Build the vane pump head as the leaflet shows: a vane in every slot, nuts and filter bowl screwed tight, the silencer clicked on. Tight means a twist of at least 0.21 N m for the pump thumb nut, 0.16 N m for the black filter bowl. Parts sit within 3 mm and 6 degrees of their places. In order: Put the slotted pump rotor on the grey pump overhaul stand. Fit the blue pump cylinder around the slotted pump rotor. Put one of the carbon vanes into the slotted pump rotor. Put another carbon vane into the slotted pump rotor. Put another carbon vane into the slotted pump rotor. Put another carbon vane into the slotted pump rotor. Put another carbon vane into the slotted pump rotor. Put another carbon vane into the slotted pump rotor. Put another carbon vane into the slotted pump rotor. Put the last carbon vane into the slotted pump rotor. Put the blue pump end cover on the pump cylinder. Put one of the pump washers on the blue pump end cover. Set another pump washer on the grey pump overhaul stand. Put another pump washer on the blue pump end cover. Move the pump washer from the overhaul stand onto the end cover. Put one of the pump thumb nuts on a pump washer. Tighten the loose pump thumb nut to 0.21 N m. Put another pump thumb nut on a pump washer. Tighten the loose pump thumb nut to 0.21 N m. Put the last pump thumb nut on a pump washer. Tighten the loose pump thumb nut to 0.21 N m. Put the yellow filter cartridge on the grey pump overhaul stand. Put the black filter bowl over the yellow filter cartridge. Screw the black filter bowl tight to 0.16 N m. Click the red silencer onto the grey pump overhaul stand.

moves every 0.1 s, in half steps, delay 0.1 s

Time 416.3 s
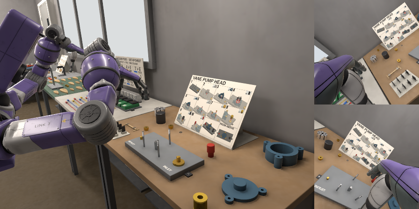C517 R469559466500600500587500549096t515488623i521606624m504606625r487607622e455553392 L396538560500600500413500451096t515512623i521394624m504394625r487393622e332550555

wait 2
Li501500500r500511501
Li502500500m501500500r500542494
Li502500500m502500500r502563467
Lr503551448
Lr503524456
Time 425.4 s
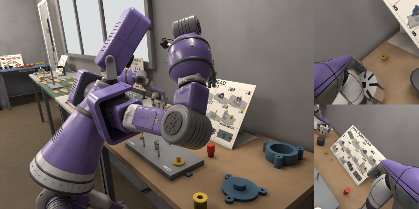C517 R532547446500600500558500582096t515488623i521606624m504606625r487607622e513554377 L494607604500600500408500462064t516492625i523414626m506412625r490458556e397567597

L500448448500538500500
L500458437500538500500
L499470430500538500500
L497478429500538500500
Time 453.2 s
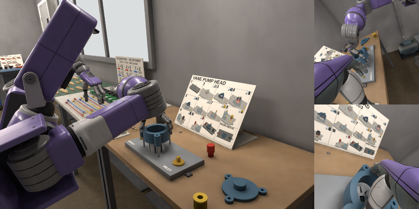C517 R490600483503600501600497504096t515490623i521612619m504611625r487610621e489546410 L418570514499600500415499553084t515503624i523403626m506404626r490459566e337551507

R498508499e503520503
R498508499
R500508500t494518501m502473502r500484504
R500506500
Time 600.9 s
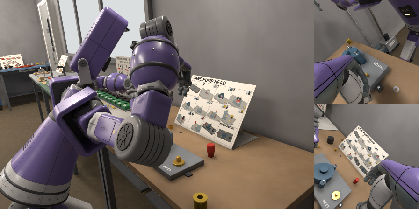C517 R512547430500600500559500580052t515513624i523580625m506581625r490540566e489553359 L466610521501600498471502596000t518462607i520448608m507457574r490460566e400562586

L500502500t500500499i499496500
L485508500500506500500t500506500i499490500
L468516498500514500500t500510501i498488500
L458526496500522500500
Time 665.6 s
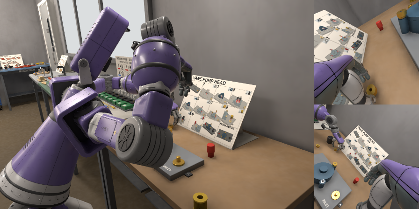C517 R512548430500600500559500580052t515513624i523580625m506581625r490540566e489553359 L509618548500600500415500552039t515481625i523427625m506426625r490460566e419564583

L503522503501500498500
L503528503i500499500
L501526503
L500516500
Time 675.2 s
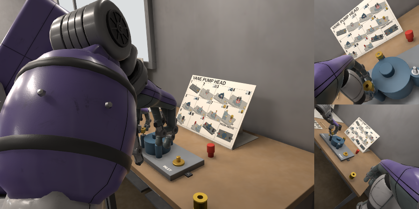C517 R494548342500600500559500581052t515513624i523580625m506581625r490540566e470553272 L476600487502600504428504431019t515471624i524437625m506436625r490457556e386555497

hold
L500504500
L500504500
L500504500
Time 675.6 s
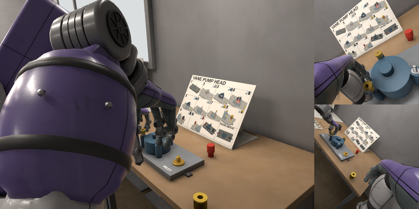C517 R494548342500600500559500581052t515513624i523580625m506581625r490540566e470553272 L476601487502600503428504431019t514471624i524437625m506436625r490457556e386555497

L500504500
hold
L501502498
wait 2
Lt502492498i499504499m500504498
Lt500501500i500501500m500501500
Li500499500m500499500
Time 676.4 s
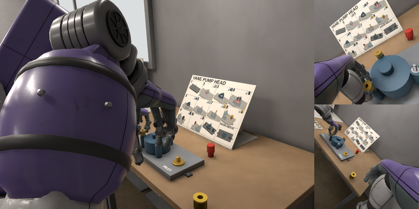C517 R494548342500600500559500581052t515513624i523580625m506581625r490540566e470553272 L476602487502600503428504431022t514472624i524436625m506435625r490457556e386556497

Lt500501500i500498500m500499500
Lt500502500i500498500m500498500
Lt500503500i500497500m500498500
Lt500503500i500497500m500497500
hold
Lt501501500i500498500r500501503
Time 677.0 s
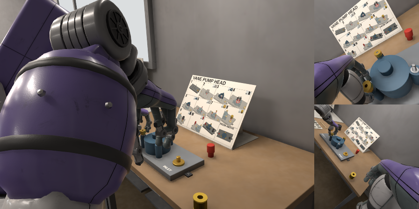C517 R494548342500600500559500581052t515513624i523580625m506581625r490540566e470553272 L476602487502600503428504431029t514475624i524432625m506431625r490457556e386556497

Lr500501505
L494500504499500502500i499499500r500501505
L485502511495500502500r500501506
L472502510492500503500r500501505
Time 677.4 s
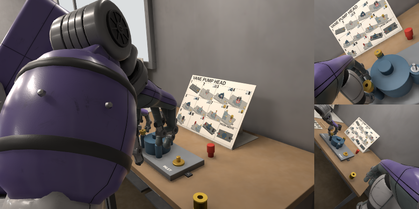C517 R494548342500600500559500581052t515513624i523580625m506581625r490540566e470553272 L474602488501600502428502431030t515476624i524431625m506431625r490459562e385556497

L459502501r500501504
L480500475e491494501
L525500439i499507499e552486495
L563500446i501511499
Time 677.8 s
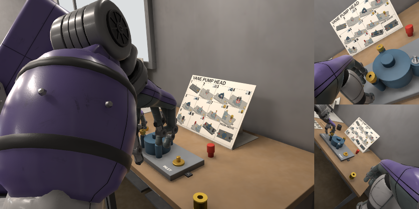C517 R493547343500600500559500581052t515513624i523580625m506581625r490540566e471553272 L471602485500600501429500430038t515476624i523417626m505428626r490460566e384555497

L577500492i500518498
L541498547i500507499m501511498
L482496581i500499500m501503499
L439498555501500498500m501500500
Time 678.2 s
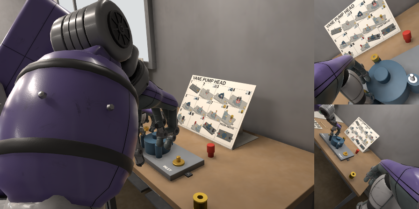C517 R494548342500600500559499581052t515513624i523580625m506581625r490540566e470553271 L480602489499600499427499431034t524481625i523433625m506431625r490460566e389555497

L419500502t492495500m500499500e426498507
L458500449t492491499
L521502422t498498500
L567502441
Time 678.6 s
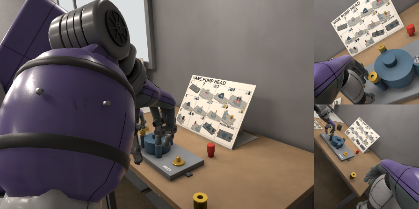C517 R493547343500600500559500581052t515513624i523580625m506581625r490540566e471553272 L471602486500600501429501429037t514476624i522418626m506430625r490460566e383555497

L583498488t501500500i501514499
L546496540i500507499m501509498
L485494580i500501500m501503499
L440498558e427502509
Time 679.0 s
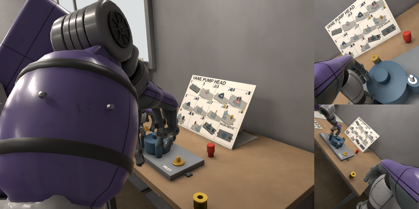C517 R494548342500600500559499581052t515513624i523580625m506581625r490540566e470553271 L480601489500600500427499431034t525480625i523432625m506431625r490460566e390555497

L421502503t492496499m500499500e429498506
L457504450t489489499i500499500
L521506422t497497500
L568504444
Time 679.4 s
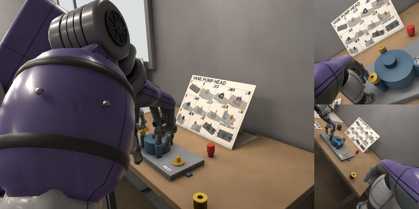C517 R493547343500600500559500581052t515513624i523580625m506581625r490540566e471553272 L471601485500600501429501430036t515475624i522419626m506429625r490460566e384555497

L582502495t500501500i501513499
L542498545m501508499
L478498575i500501500e454500507
L435502549m500501500
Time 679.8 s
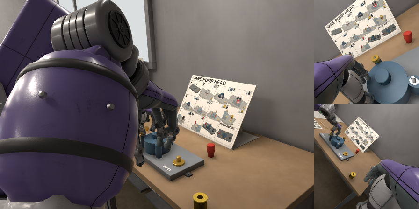C517 R494548342500600500559499581052t515513624i523580625m506581625r490540566e470553271 L480601489500600500427500431035t526480625i523431625m506430625r490460566e389555497

L421504498t492496500
L457504452t488490499
L522504425t497497500
L568504445e583488493
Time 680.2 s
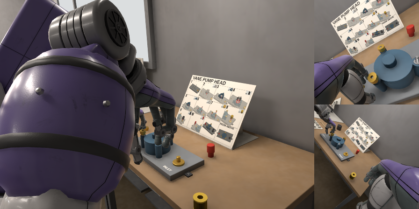C517 R493547343500600500559500581052t515513624i523580625m506581625r490540566e470553272 L471602485500600501429501430036t514476624i522419626m506430625r490460566e384556497

L578504493t501500500i502513499
L542500545m501508498
L482502577i500501500m501502500
L440504553i500499500
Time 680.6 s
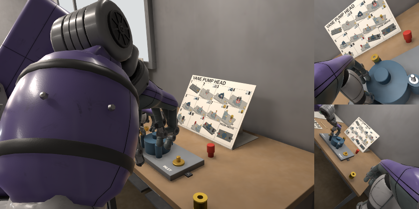C517 R494548342500600500559499581052t515513624i523580625m506581625r490540566e471553272 L480602489500600500427500431034t526480625i524431625m506431625r490460566e390555497

L419506502t492496499m500499500
L452502455t487490499e469496502
L511496425
L563492446t498499500
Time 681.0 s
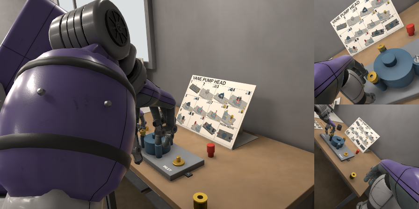C517 R493547343500600500559500581052t515513624i523580625m506581625r490540566e471553272 L470602486500600501429501429036t515475624i522419627m506430625r490460566e383555497

L586494490t500501500i501513498
L551498538i500508499m501507499
L484502576i500502500m501503500e461504506
L435504554i500499500e421504509
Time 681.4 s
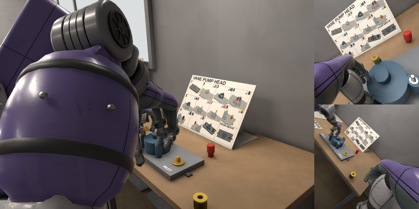C517 R494548342500600500559500581052t515513624i523580625m506581625r490540566e471553272 L480602489500600500428500431034t525481625i524432625m506430625r490460566e389555497

L417506503t492496500e424504506
L459504451t488489499i500499500e478498502
L524502419t497497500m500499500
L572500441t499499500
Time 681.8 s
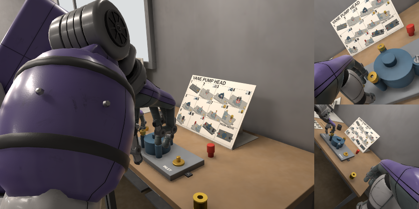C517 R493547343500600500559500581052t515513624i523580625m506581625r490540566e471553272 L471602486500600501429501429036t514475624i522419626m506430626r490460566e384555497

L581502492t501501500i501513499
L545500544i500505500m501509498
L482498577i500501500m500502499
L438500553
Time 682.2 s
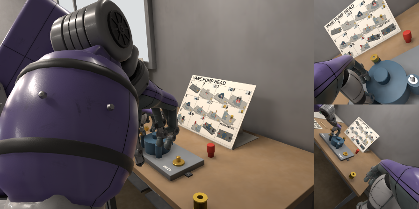C517 R494548342500600500559499581052t515513624i523580625m506581625r490540566e470553271 L480602489500600500427500431034t525480625i523431626m507431625r490460566e390556497

L420500500t492496500i500499500e426500507
L457500452t488490499e476492501
L517502421t497497499
L563502441
